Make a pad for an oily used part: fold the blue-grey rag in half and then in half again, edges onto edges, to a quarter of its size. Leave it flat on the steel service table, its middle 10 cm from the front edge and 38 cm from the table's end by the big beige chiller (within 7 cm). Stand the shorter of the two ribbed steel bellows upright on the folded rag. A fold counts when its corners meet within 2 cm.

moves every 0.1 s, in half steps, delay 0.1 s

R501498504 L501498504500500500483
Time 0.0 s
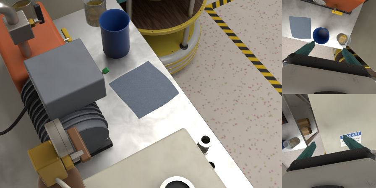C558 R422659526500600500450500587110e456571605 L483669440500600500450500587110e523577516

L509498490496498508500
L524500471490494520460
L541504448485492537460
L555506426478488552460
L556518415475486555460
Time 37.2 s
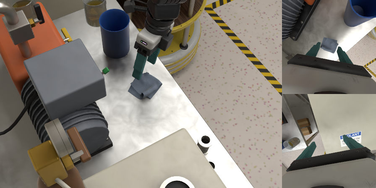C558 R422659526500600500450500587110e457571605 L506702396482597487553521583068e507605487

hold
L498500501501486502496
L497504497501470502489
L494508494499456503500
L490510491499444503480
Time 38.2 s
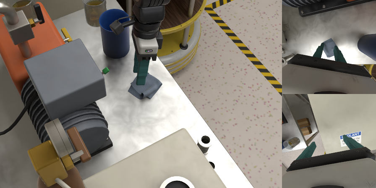C558 R422659526500600500450500587110e457571605 L502708391493597476470521593032e492609488

L490512489501430504491e456536496
L492512488499430504500e454542495
L490514489499430504493e455548492
L488512489499434503500e463550491
L490510491499440503497
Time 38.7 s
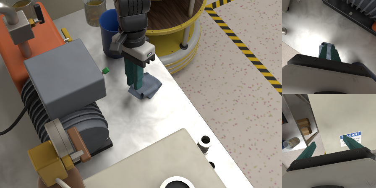C558 R422659526500600500450500587110e457571605 L499712387506597476419519555016e481619487

L494506494499454503500
L497504497501470502500
L500502500501486502500
hold
L501498504
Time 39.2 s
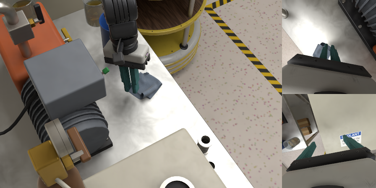C558 R422659526500600500450500587110e457571605 L498714386510597478407517533013e478625485

hold
L501498502
L505506502499500496500
L510516503497500492500
L508520504
L503518503
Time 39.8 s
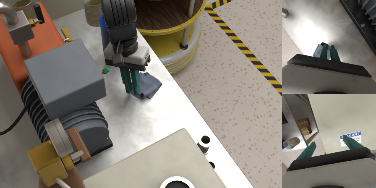C558 R422659526500600500450500587110e457571605 L499717386513596477408521533013e476627485

L501514502
L499510503500500500506
L499504504
L501502508500500500511
L503502508
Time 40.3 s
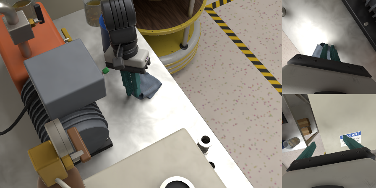C558 R422659526500600500450500587110e457571605 L499719386513596477408521533014e476628485

L504502507500500500516
L504504507
L505504509500500500506
L507504508
L504504507500500500505
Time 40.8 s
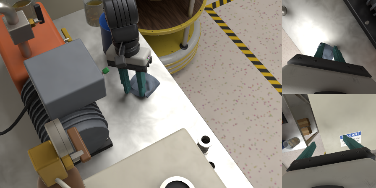C558 R422659526500600500450500587110e456571605 L501718387513596477408520533035e476627486

L506504506
L507504508499500498506
L507502508
L506504506
L508504506
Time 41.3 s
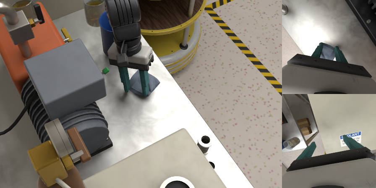C558 R422659526500600500450500587110e456571605 L502718387513596476408520533046e476626486

L508502504
L505502502
hold
hold
L503486503
L503470503
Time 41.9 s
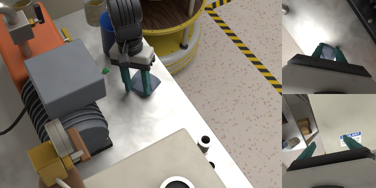C558 R422659526500600500450500587110e456571605 L503717388513596477408521533046e477625486

L501462504
L501464504
L501478504
L501490502
hold
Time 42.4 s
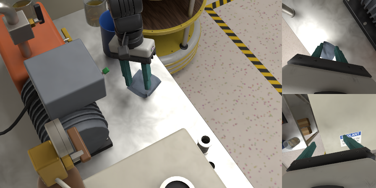C558 R422659526500600500450500587110e457571605 L503711388514596477408521533046e477622487

hold
L503498509504522499496
L503500516506546498492e523474500
L503500520508558497500e532466502
L501500523508564497487
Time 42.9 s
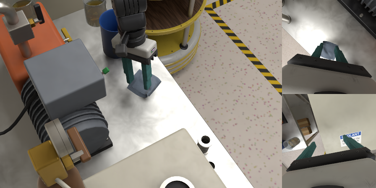C558 R422659526500600500450500587110e457571605 L503711390508597477421521558038e481617488

L501500523509566497500
L503500522509566497495
L501502523509566497500
L501500523509566497495
L503500522509566497500
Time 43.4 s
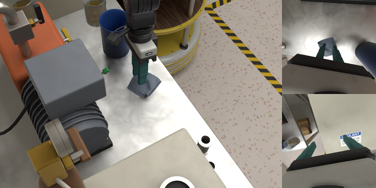C558 R422659526500600500450500587110e456571605 L504712396499599484473515595023e490612487

L503500522508564497496e518502492
L501502523509564497500e514506491
L501500523509566497495e511510490
L503500522510566499500e508512491
L503504522508560497500e497518491
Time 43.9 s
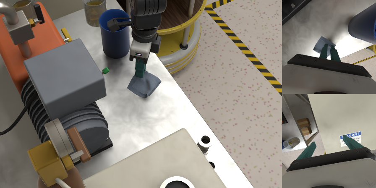C558 R422659526500600500450500587110e456571605 L504713401495600495535507594014e494612485

L503510516506540498500e493518492
L501516510504520499500
L501520504500508500500
L501522502
L499518504500500500497
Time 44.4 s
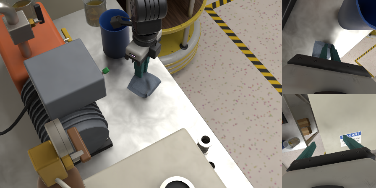C558 R422659526500600500450500587110e456571605 L504718403495600499553504585014e493615484

L501510502500500500508
L501506502
hold
hold
hold
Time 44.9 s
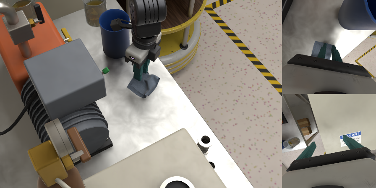C558 R422659526500600500450500587110e456571605 L504720403495600499553504584022e493616483

hold
L501500502500498500509
L500500500
L497500497500500500510
L494500496
L494500494500500500508
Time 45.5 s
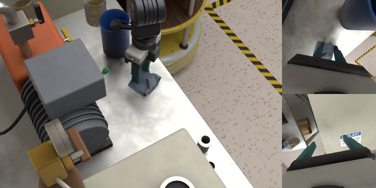C558 R422659526500600500450500587110e456571605 L504719402496600499553503585041e492617483

L496500493
L496500493499500503509
L494500494
L494500496
L494500494
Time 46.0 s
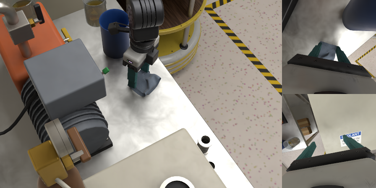C558 R422659526500600500450500587110e456571605 L502719399495600499553504585058e493620481

L494500494
hold
L498496501
L499486503
L497472503500500500507
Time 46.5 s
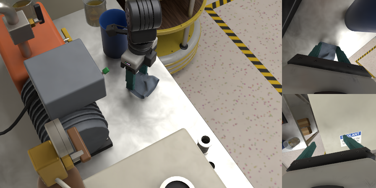C558 R422659526500600500450500587110e456571605 L501719398495600499553504585058e493620481

L489466506
L482466508500500500512
L480470509
L484476510
L490486508
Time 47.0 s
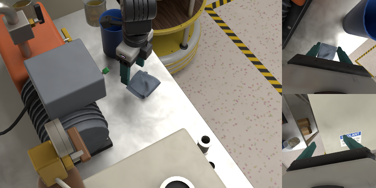C558 R422659526500600500450500587110e456571605 L497711399495600499553503585070e491616484

hold
hold
hold
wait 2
L509486490496486506500
L520474478493470511500
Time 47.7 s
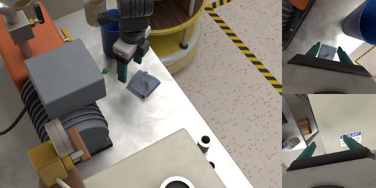C558 R422659526500600500450500587110e457571605 L496710399495600499552504585070e491616484

L534468465491456518500
L544468455489444523500
L555478450486436526500
L558486446484434529500
L560490446484434529500e547500490
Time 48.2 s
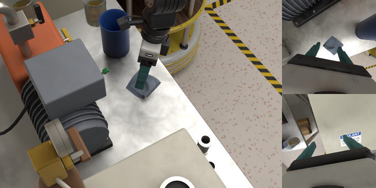C558 R422659526500600500450500587110e456571605 L508704387480596482502519598070e502614482

L559490444486432528500
L560492446486432528500
L560494446484432529500
L560492446484432527500
L558490446486432526500
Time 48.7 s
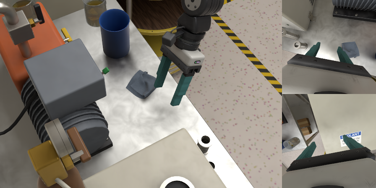C558 R422659526500600500450500587110e456571605 L524702371476586454437522575070e510615480

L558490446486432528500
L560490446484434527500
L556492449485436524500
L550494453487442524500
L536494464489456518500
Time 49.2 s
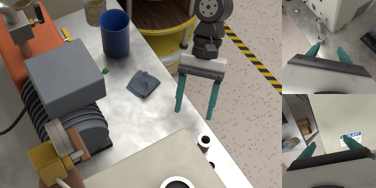C558 R422659526500600500450500587110e456571605 L540700356492574433402507520070e512621477

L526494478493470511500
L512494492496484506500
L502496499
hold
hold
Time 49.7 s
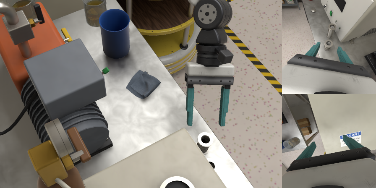C558 R422659526500600500450500587110e456571605 L545699351499571429400499501070e511623476

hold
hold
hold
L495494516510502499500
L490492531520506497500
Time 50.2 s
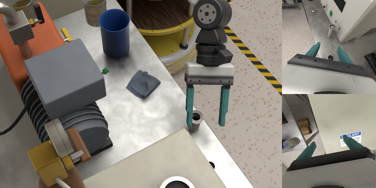C558 R422659526500600500450500587110e456571605 L545700352499571430400500501070e510623476

L485492543529510498500
L485492549534510499500
L488492546531508498500
L491494535525506498500
L496496520
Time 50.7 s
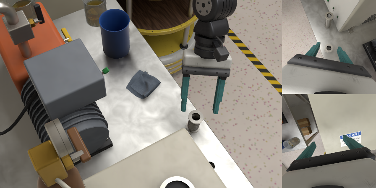C558 R422659526500600500450500587110e456571605 L541698362496587451400500509070e509624475

L501498508504500501500
hold
hold
L501518496500500500497
L502538487500500500496
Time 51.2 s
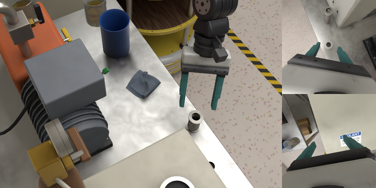C558 R422659526500600500450500587110e456571605 L541698364496589455400500509070e510626475

L500548481
L499546479
L499544479498500501497
L498538482
L499520492
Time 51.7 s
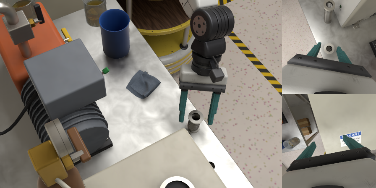C558 R422659526500600500450500587110e456571605 L540711357496589455400500509064e515639470

L498504501
hold
L501496504500500500481
L501496502
hold
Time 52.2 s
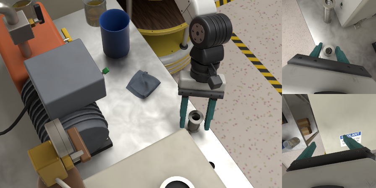C558 R422659526500600500450500587110e456571605 L540713357496589455400500509045e515640470

hold
L501496504498500501485
hold
hold
hold
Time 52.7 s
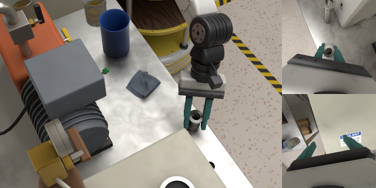C558 R422659526500600500450500587110e456571605 L540713357496589455400500509035e514639470

L501494504
L501478510
L502458518
L501450521
L503456520
L502472512
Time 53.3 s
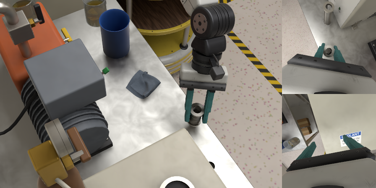C558 R422659526500600500450500587110e456571605 L540705360495589454400500509035e512631473

hold
hold
hold
L482496523e480476511
L462496543
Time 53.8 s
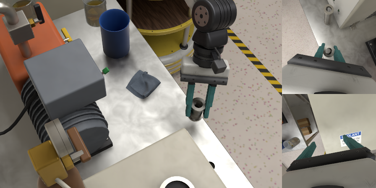C558 R422659526500600500450500587110e456571605 L540703361496589455400500509035e510628474

L439494561
L427494576
L417494585
L416496588
L417496585
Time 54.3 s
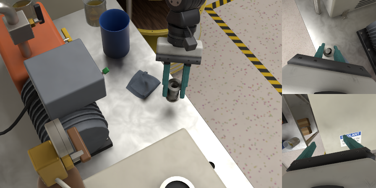C558 R422659526500600500450500587110e456571605 L521703379495589454400500509035e490609489

L424496579e452452559
L441496562
L460496543
L480498522
hold
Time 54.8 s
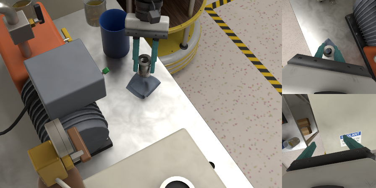C558 R422659526500600500450500587110e456571605 L505702395496589454400500509035e482600500

L501498504
hold
L501498502
L496512495
L494526489
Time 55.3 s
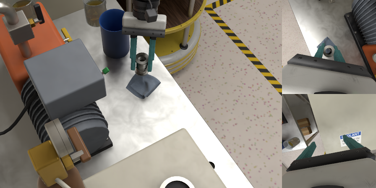C558 R422659526500600500450500587110e456571605 L504704395495589455400500509035e482601499

L495526491
L497518497
L500514500
L501514502
L501514502
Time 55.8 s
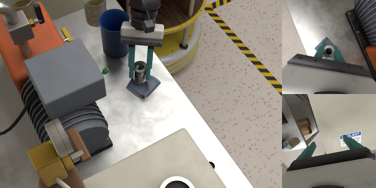C558 R422659526500600500450500587110e457571605 L503710393496589455400500509035e481605496

L501514504
L501508504
hold
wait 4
L501500502500500500527
hold
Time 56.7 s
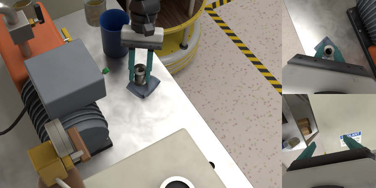C558 R422659526500600500450500587110e456571605 L503712393496589455400500509035e481606495

hold
hold
hold
hold
L501494504
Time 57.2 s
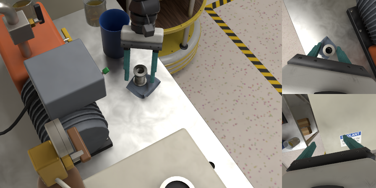C558 R422659526500600500450500587110e456571605 L503713393496589455400500509062e481606495

L502478512
L501460523
L503448528
L503446528
L510444528
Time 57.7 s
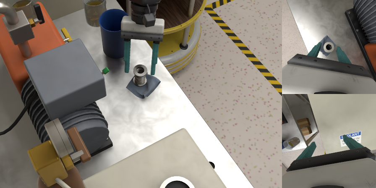C558 R422659526500600500450500587110e456571605 L504704398496589454400500509062e481598502

L514444529500500500505e509464533
L521438531e514462535
L528432533500500500507e515462537
L527442529e512470530
L522458520e509480520
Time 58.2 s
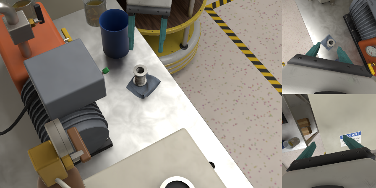C558 R422659526500600500450500587110e456571605 L509687406495589454400500509069e486587512

L513478513e503492509
Le498500501
hold
L501498502
hold
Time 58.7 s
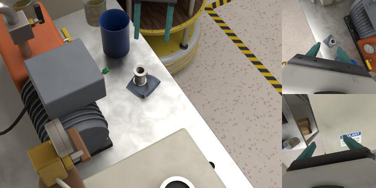C558 R422659526500600500450500587110e456571605 L511684407495589454400500509069e486586513

hold
hold
hold
hold
hold
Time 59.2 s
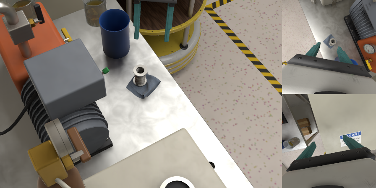C558 R422659526500600500450500587110e456571605 L511684407496589454400500509069e486586513

hold
